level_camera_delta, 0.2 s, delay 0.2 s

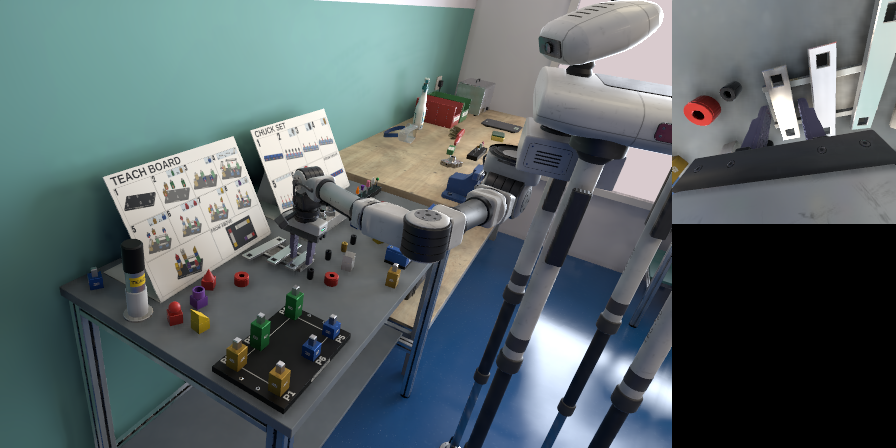R -12 674 1070, 0 100 0, -87 -1 50, 39. Base. Camera 1579, 6 47 88, 99 -12 0

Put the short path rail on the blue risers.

R501503501500500500461 B500500500
